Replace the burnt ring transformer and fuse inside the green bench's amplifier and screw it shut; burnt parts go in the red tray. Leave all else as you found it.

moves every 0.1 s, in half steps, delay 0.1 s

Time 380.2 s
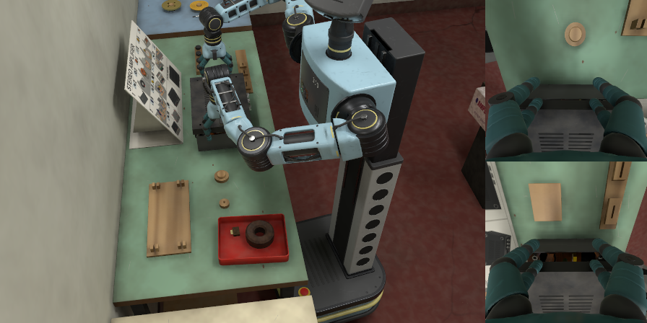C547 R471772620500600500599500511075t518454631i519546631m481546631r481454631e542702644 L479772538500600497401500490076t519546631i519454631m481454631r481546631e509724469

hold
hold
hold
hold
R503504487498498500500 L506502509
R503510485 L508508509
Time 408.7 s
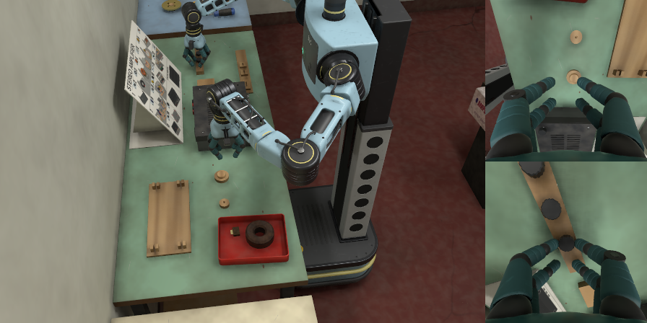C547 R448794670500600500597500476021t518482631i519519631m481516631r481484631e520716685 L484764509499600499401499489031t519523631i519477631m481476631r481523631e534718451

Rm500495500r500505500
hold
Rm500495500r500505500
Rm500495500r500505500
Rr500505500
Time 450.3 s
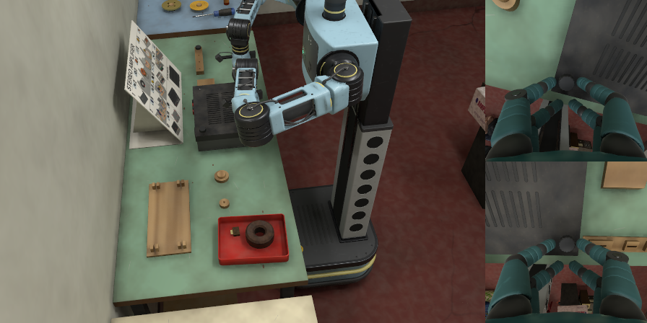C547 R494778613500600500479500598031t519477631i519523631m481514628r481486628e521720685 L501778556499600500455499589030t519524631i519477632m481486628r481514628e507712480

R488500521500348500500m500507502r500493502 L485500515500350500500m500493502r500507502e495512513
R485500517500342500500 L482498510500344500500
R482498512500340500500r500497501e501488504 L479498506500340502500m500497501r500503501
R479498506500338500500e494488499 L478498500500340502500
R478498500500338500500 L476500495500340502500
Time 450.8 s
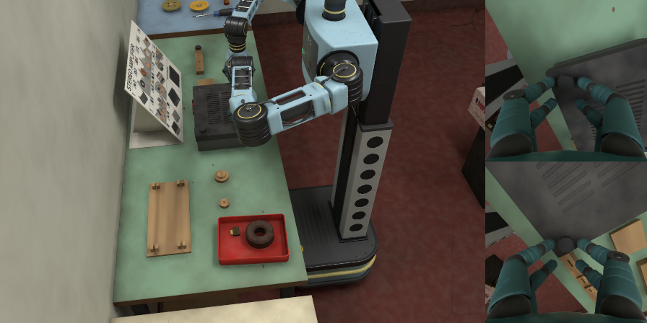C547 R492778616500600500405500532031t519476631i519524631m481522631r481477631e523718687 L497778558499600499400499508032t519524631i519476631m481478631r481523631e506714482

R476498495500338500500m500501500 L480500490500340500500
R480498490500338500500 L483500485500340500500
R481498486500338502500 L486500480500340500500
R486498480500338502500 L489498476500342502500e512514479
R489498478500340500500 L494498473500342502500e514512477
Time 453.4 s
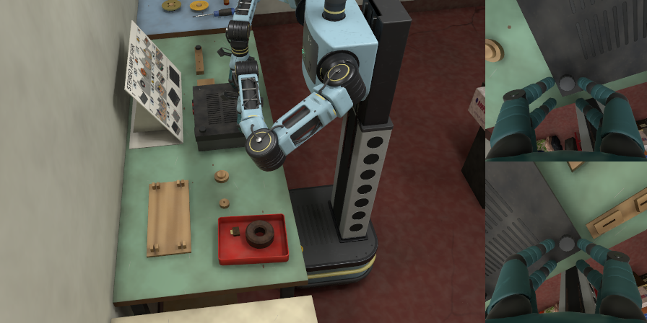C547 R494778610500600500544500590031t519476631i519524631m481523631r481477631e516715683 L502778552500600501526499597032t519524631i519476631m481477631r481523631e514733477

Rt500504500i500495500m500496500r500505500 Lt500495500i500506500m500505500
R502500500500504500500t500504500i500495500m500496500r500504500 L504498499500504500500t500498499i500502499m500501499r500498499
Rt500502501i500499500m500498501r500501500 Lt500495498i500507498m500506498r500494498
R502500498500504500500t500502499i500495498m500496499r500505498 L504498497500506502500t500492497i500512496m500511496r500489496
R502500498500508500500t500505498i500490496m500492497r500509496 L504498497500508502500t500491498i500514495m500513496r500487496
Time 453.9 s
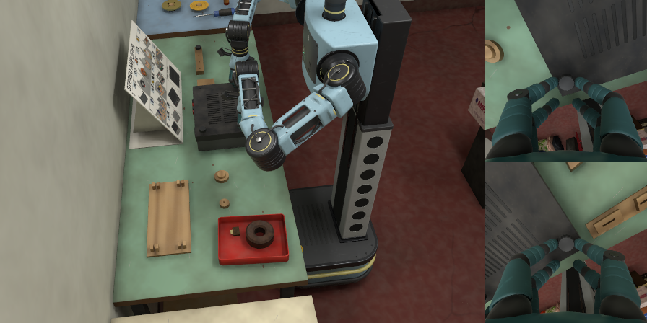C547 R494778611500600500546500589022t519481631i519519631m481518631r481482631e516715683 L502778552500600501528499596022t519519631i519481631m481482630r481517631e514733478

R501500496500516500500t500507497i500487495m500489495r500512495 L503498495500516500500t500492498
R499498494500530502500 L503498493500530500500i500513495
R498498492500550502500t500507498i500487496m500494498r500507498 L500498492500550500500t500492497r500498499
R494498489500584502500 L498498488500584500500
R489498486500616500500t500507498 L493498485500614500500
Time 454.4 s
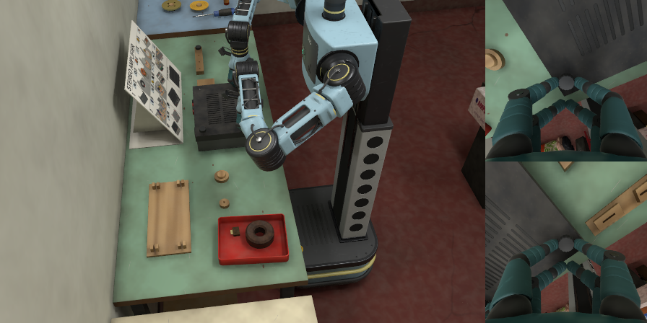C547 R494779610500600500555500584019t518483630i519518630m481509627r481493627e516716683 L502778552500600501538500593019t519518631i519483631m481493627r481506627e514732477

R483496487500640500500e485506487 L487498484500638500500e496468480
R480496490500650500500e485504489 L483498485500648500500e495464485
R479498496500654500500e490504492 L480498490502652500500e494468491
R478498500500654500500e495504495 L478498494500654500500e491470496
R481498506500654500500 L478498500500654500500e488472502
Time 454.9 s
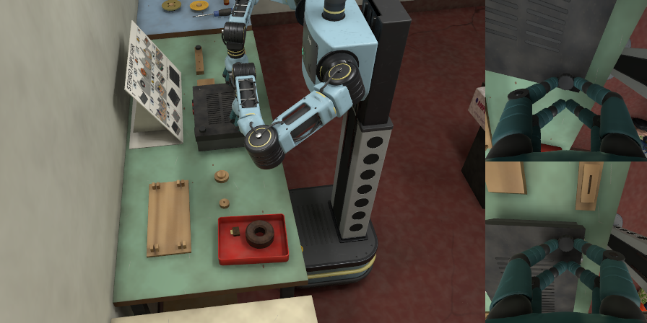C547 R491778609500600500599500516019t518482630i519518631m481508627r481494627e513717681 L499778549500600500593499536019t519517630i519482631m481493627r481507627e513727474

R482498510500656502500 L479498506500654500500
R485498515500656502500 L482498510500654500500
R488498519500656500500 L485498515500654500500
R492496522500654500500 L489498518500654500500
R497498523500654500500 L492496522500654500500
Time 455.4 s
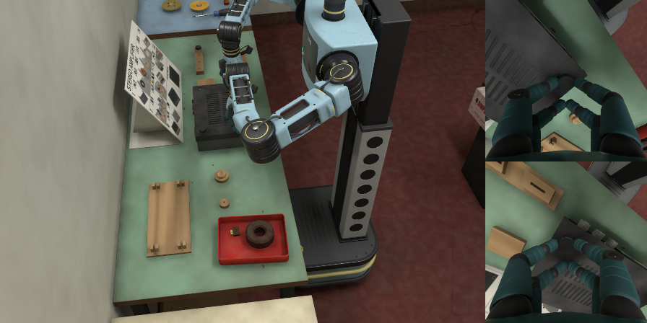C547 R488778610500600500563500422019t518482631i519517631m481508627r481494627e514718681 L494778549501600500578499437019t519517630i519482631m481493627r481507627e511722476

R503498524500654500500 L497498523500654500500e484478520
R507498523500656500500 L500498522500654500500
R513498522500656500500 L506498521500654500500
R518498519500656500500e519492512 L510498520500654500500
R521498514500656500500 L516498517500654500500
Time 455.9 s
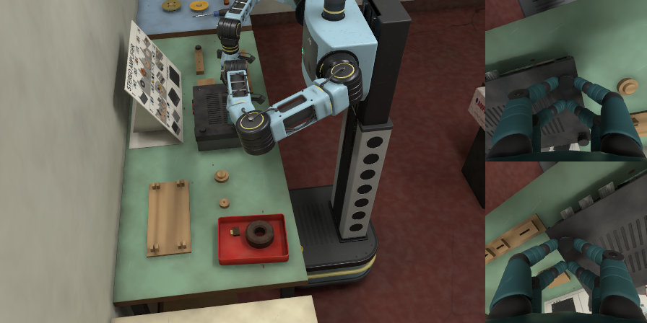C547 R487778614500600500453500412019t518482631i519517631m481508627r481494627e519718684 L492778554500600499474499404019t519517630i519482631m481493627r481507627e508719480

R524498509500654500500 L519498514500654500500t499493498i501515494
R527498505500654500500 L522498510500654500500
R529498500500654500500 L524498507500652500500e493480507
R527496494500656500500 L525498501500652500500
R525496491500656498500 L526498497500654500500t500493498i500514495
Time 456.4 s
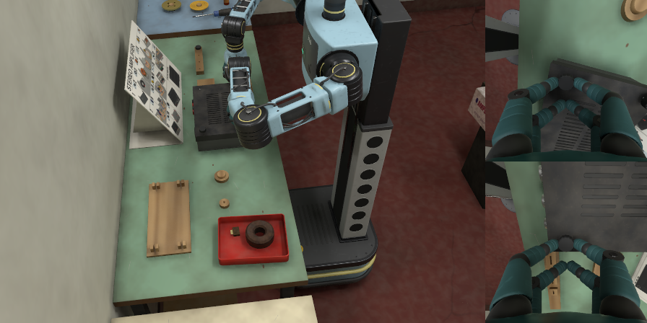C547 R491778616499600500400499498019t518482630i519517631m481508627r481494627e522718686 L495778558499600499403499475019t518517630i519482631m481493627r481507627e506716482

R522498485500656500500 L525498493500654500500
R521498481500656500500e491506494 L524498487500654500500
R516498476500656500500 L521498483500654500500
R511498475498648500500 L517498482500646500500
R506498480500608500500 L511498485500608500500
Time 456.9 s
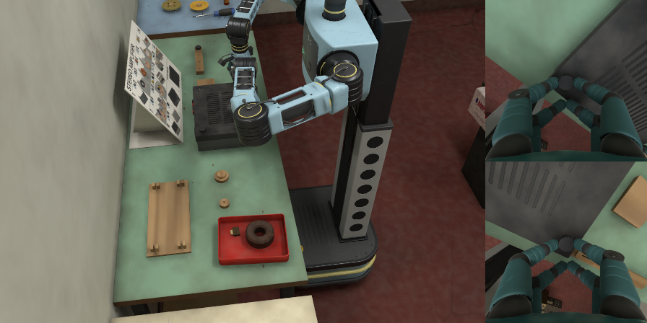C547 R494778615500600501441500581019t518483630i519518631m481508627r481494627e522719686 L500778558499600500423499564019t518517631i519482631m481493627r481507627e506713481

R504498489500562500500
hold
hold
hold
hold
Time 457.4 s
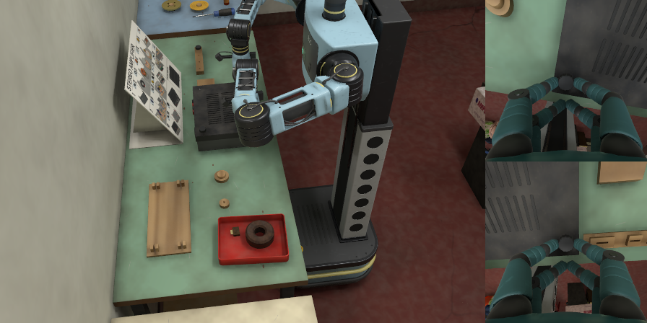C547 R495778613501600500495500600019t518483630i519518631m481508627r481494627e520720685 L502778555499600501470499595019t518517630i519482631m481493627r481507627e507712480

Rt500505499i499490497r500501500 Lt500495498i500511496m500501499
R502498498500496502500t500502499i500497499m500499500 L502498500500498500500t500498500i500504499m500501500r500499500
R502498498500494502500t500499500i500501500m500501500r500499500 L502498500500494500500t500501500i500499500m500499500r500501500
R502498500500484500500t500497500i500503500m500503500r500497500 L500498500500484500500t500503500i500497500m500497500r500503500
R500498508500444500500t500495500i500505500m500505500r500495500 L497498507500444500500t500505499i500495499m500495500r500506500e496498509
R497500515500398500500t500494500m500510502r500488502 L492498512500400500500t500506500i500495500m500489502r500512502
R492500520500364500500t500497501m500511503r500487503 L487500515500366500500t500503501i500497500m500488503r500512503
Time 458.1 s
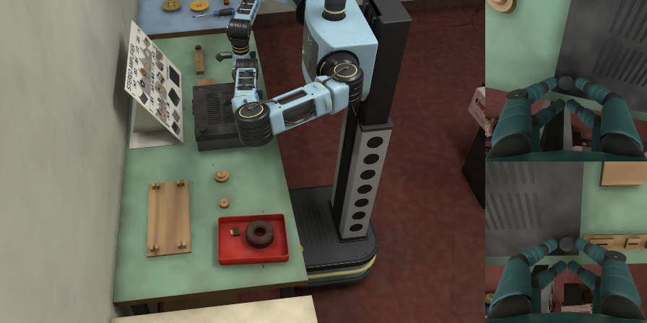C547 R495778613500600500490500599024t518481631i519521631m481510627r481493627e520720685 L502778556499600501465499594023t518519631i519480631m481491627r481508628e507712480

R490500520500348500500m500509503r500489503 L483500516500350500500t500501501m500490503r500510503
R485500517500342500500m500506502r500493502 L480500512500344500500m500493502r500507502
R482500512500340500500m500504501r500496501 L479500506500342500500
R479498506500338500500r500497501e494490499 L478500500500340500500e501514504
R476498501500338500500e489494496 L476500495500340500500
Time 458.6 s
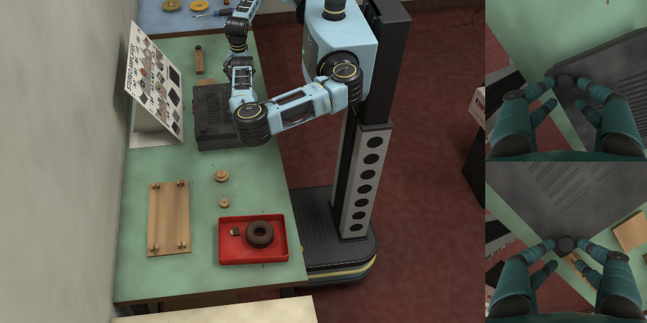C547 R493779616500600500414500552031t518477632i519524631m481521631r481479631e523718686 L498778558499600500404499530031t518523631i519476631m481478631r481522631e506715483

R476498495500338500500e482492491 L480500490500340502500
R478498490500338500500 L482498483500340502500
R480498484500340500500 L488500480500340500500
R483498479500340500500 L489498478500340500500
R489498476500340502500 L493498477500342500500
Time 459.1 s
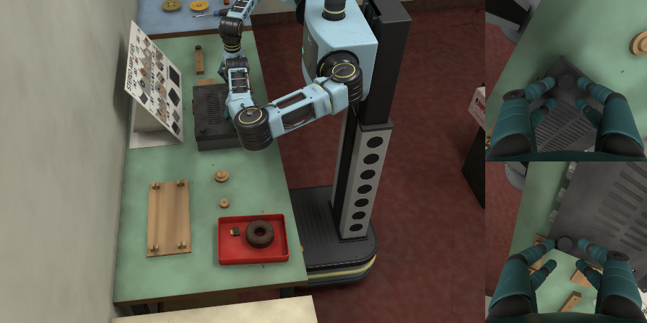C547 R488778615500600500422500438031t518477632i519524631m481523631r481477631e520717685 L493778556500600499438499421031t518523631i519476631m481477631r481523631e507717481

R493498475500338502500 L499498476500342500500
R499498476500338500500 L505500474500342500500e514514479
R503498475500338500500 L511500473500340500500e516512476
R509500474500338500500 L514500477500340500500
R515500474500338500500e481496488 L518500480500340500500
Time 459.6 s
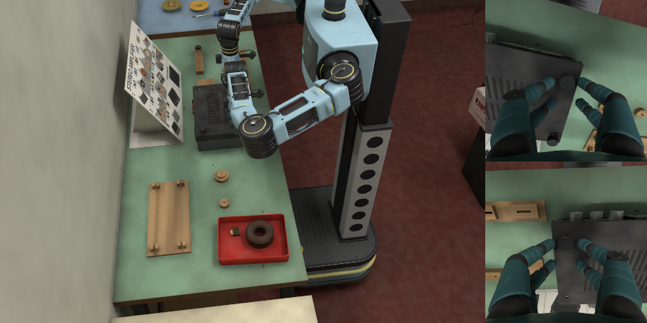C547 R487778612500600500509500400031t518477632i519524631m481523631r481477631e515718682 L492778552501600499530499405031t518523631i519476631m481477631r481523631e509721477

R520500480500340500500e486494491 L523500485500340500500
R523500485500340500500e491492496 L526500489500340500500
R527500490500340500500e496492499 L527500494500340500500
R527500494500340500500 L529500500500342500500
R527498501500338500500 L526498505500342500500
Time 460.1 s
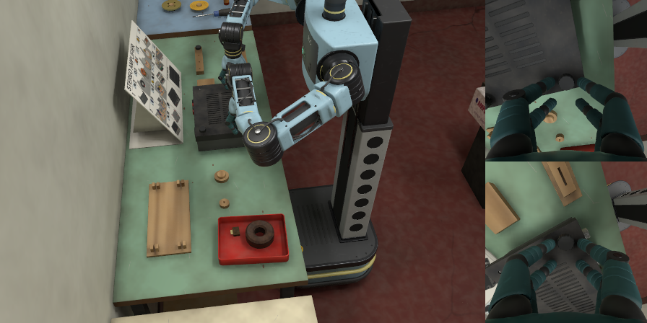C547 R489779609500600500593500463031t518477632i519524631m481523631r481477631e513718680 L497778548501600501599499483031t518523631i519476631m481477631r481523631e513725474

R526498507500338500500 L525498511500342500500
R525498513500338500500 L520498516500340500500
R522498516500348500500 L516498519500348500500e500530520
R515498513500388500500 L511500514500388500500
R507500507500436500500
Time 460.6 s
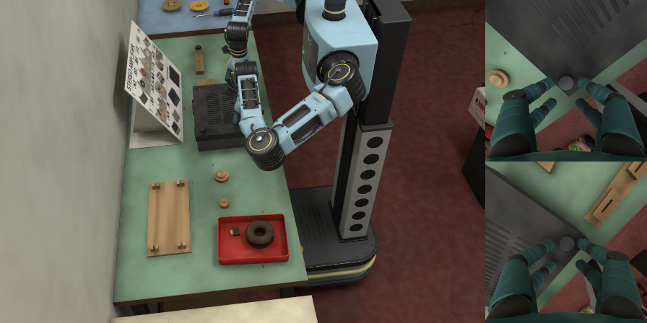C547 R494778610500600500567500574031t518477632i519524631m481523631r481477631e515716682 L501778551500600501552499585031t518523631i519476631m481477631r481523631e514732476

hold
L502498500500492500500
R502498500
hold
Rt500506500i500494500m500496501r500506500 Lt500495500i500505500m500504500r500495500
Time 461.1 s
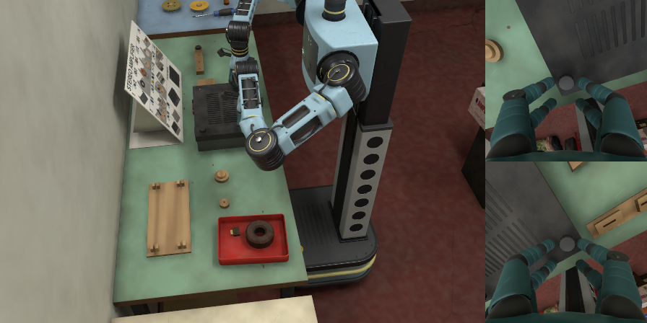C547 R494779610500600500544500590031t518477632i519524631m481523631r481477631e516716683 L502778553500600501526499596031t518523631i519476631m481477631r481523631e514733477

L504500497
R502498500500502500500t500506500i500494500m500495500 L504500497500502500500t500495500i500505500m500504500
Rt500502499i500498499m500498499r500502499 Lt500496500i500505500m500504500r500496500
R504498499500504500500t500505498i500493498m500494498r500506498 L504502497500504500500t500497499i500503499m500503499r500497499
R502500498500504500500t500508497i500488496m500490496r500510496 Lt500494497i500508497m500507497r500493497
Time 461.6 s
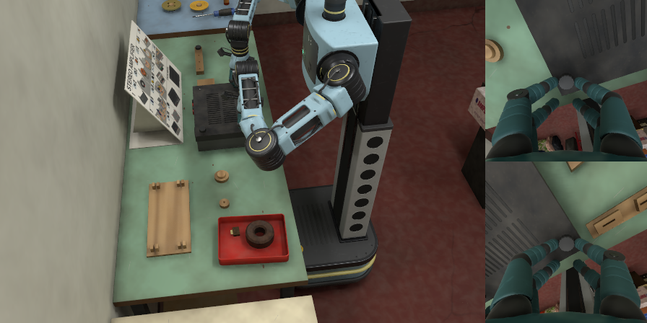C547 R494778611500600500545500589022t518482631i519520631m481519631r481482631e516716683 L502778552500600501527499596021t519519632i519481631m481482631r481518631e514733477

R502498498500506500500t500509497i500486495m500488496r500512496 L504500497500506502500t500491496i500513495m500511496r500489495
R502498498500508500500 L502500498500508500500i500512496
R502498498500516502500t501510497i500486495m500494498r500506498 L501500496500516500500i500512496r500493498
R499498496500530502500t501509497r500502499 L501500494500530500500
R496498493500550500500i500488496m500499500r500501500 L498498492500550500500
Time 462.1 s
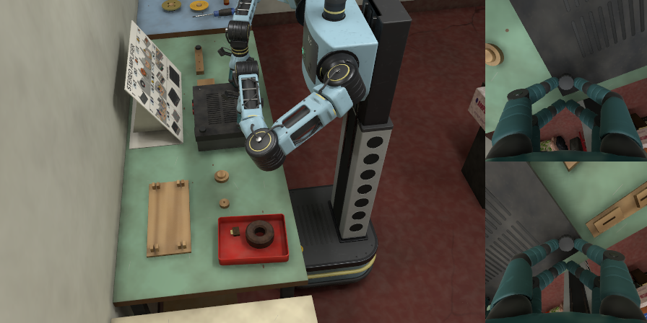C547 R494778610500600500551500586019t518483631i519518631m481507627r481494627e516716683 L502778552500600501533499594019t519518630i519482631m481492627r481507627e514733477

R492498489500584500500t500508498i500489497m500501501r500499501e488502492 L494498489500584500500r500499500
R487498488500616500500t500507498i500491497m500502501r500498501e485502489 L489500486500614500500
R483498489500640500500t500506498m500502501r500497501e485502489 L485500485500638500500
R480498492500650500500t500505498i500493498m500504501r500496501 L483498485500648500500
R477498497500654500500t500504499i500495499m500505502r500495502 L480498490500652500500
